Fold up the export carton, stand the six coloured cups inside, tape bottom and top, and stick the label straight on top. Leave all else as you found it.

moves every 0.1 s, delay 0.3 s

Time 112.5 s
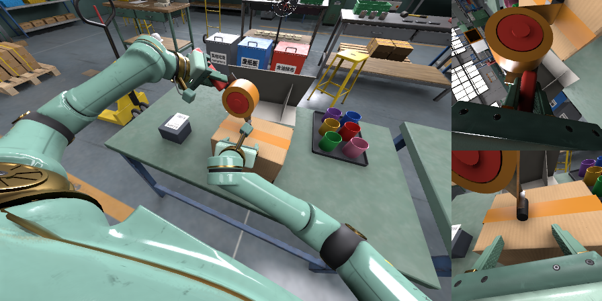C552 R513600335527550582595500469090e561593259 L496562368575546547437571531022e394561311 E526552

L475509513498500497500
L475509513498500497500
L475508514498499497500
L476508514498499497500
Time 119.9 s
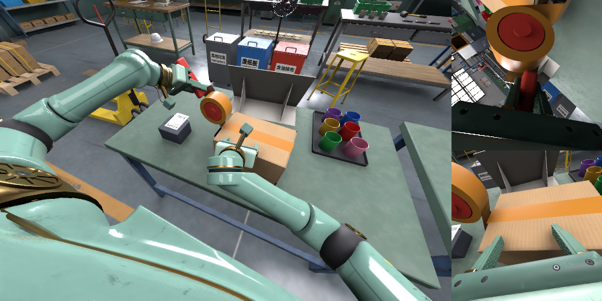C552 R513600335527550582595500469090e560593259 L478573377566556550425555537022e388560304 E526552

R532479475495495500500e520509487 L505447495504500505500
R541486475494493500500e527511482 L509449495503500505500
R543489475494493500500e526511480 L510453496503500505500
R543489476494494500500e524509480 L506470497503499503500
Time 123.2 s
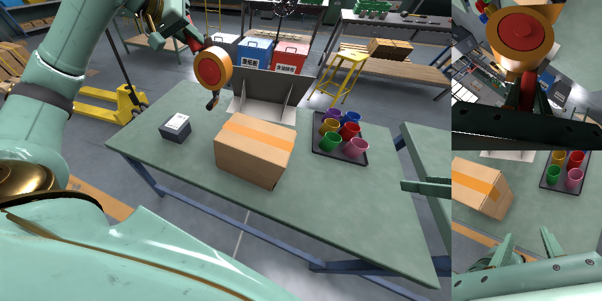C552 R596571283492581557599499516050e620580209 L480540379556563554417547531022e400549319 E526552

L511538520475479481500
L511541520475478482500
L510543520475478482500
L509544517475478483500
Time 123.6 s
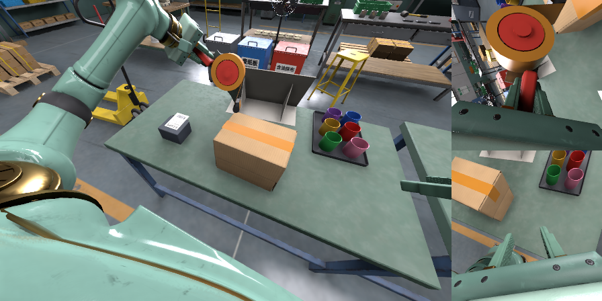C552 R596571283492582557599499516050e620580209 L486558390561564547438575478022e407558321 E526552

L507546513475477484500
L505549511475476484500
L503552509475476485500
L501556506475475486500e513523494
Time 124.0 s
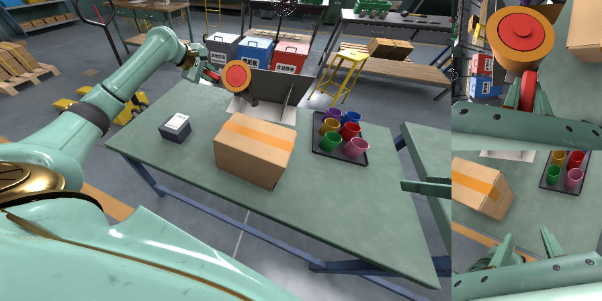C552 R596571283492582557599499516050e620580208 L490576398561566544468572438022e412564321 E526552

L499557504476475486500
L498560501477475487500
L497564498477474488500
L497564494478473489500
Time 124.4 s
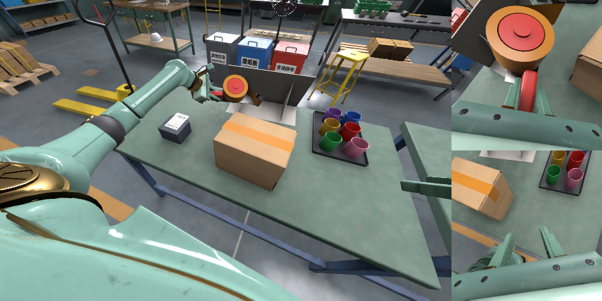C552 R596571283492582557599499516050e620580208 L491601402559569542511544411022e418573320 E526552

L496560491480475490500
L498536493488485493500
L499511497
hold
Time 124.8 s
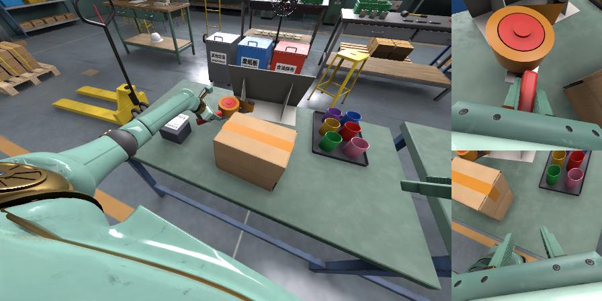C552 R596571283492582557599499516050e620580208 L490629401554574540552508415022e424582316 E526552

hold
L500514500
L500528500
L500525499
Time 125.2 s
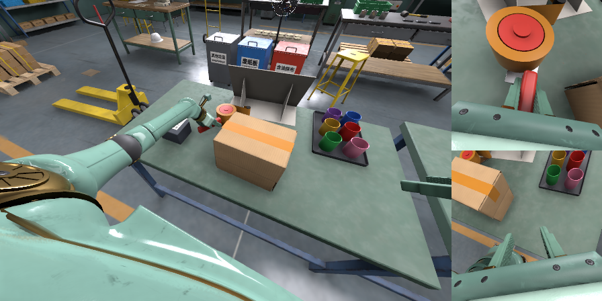C552 R596571283492582557599499516050e620580208 L489636400554575539559499420022e426585315 E526552

L500515499
L500506499
L500501500501500501528
hold
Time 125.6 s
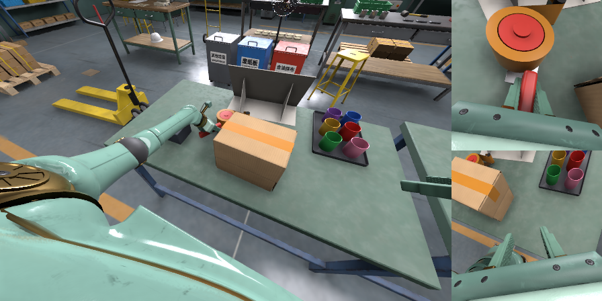C552 R596571283491582557599499516050e620580208 L489646400554575539559499420022e430587314 E526552

L500498499
hold
L499497499
L494479496
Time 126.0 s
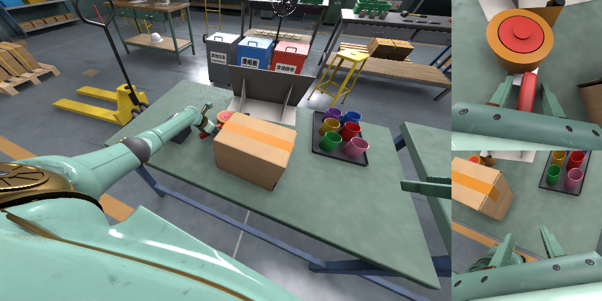C552 R596571283492582557599499516050e620580209 L489647400553575540559500420050e431588314 E526552

L489461491500500500520
L489454485
L491455478
L495459473499502501500
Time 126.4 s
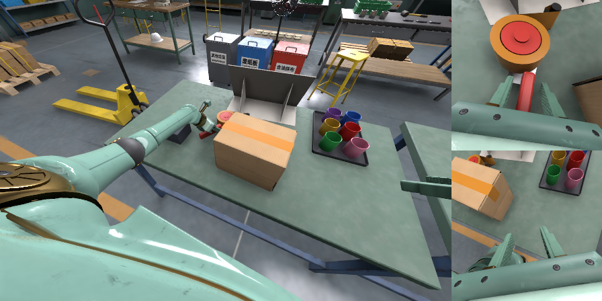C552 R596571283491582557599499516050e620580208 L487640399553575540560501420052e428587314 E526552

L497461469498503501500
L497463467498503501500
L496462465498503502500
L496463464498503502500
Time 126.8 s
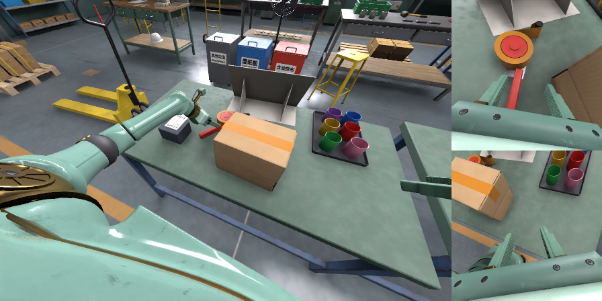C552 R596571283491582557599499516050e620580209 L484620387553576539558501419070e409580310 E526552

L496463464498503502500
L496464464
L496464465498503501500
L496464465498503502500
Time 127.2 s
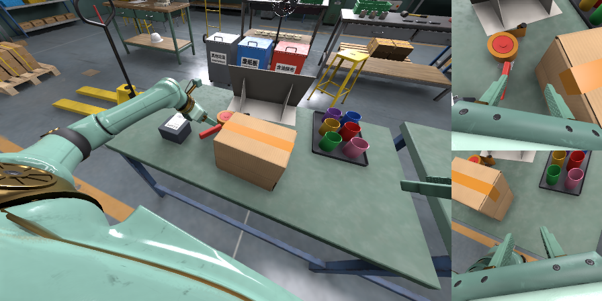C552 R596571283491582557599499516050e620580209 L482603372552578535555501417070e397570308 E526552

L495464466498503502500
L496464465498503502500
L497466465498503502500
L497465465498503502500
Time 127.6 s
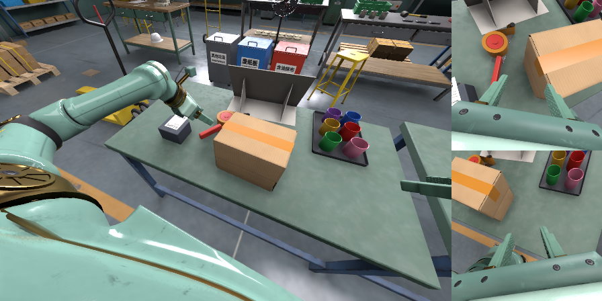C552 R596571283491582557599499516050e620580209 L481587356551580532553501415070e389559306 E526552

L498466467
L499479480499501501500
L499493494
hold
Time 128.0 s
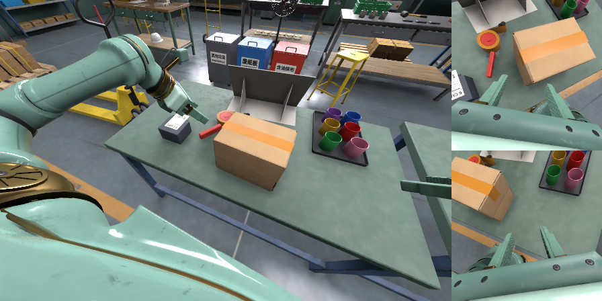C552 R596571283491582557599499516050e620580209 L480572341550582529550501413070e386549306 E526552

L500499500
hold
hold
B503509499
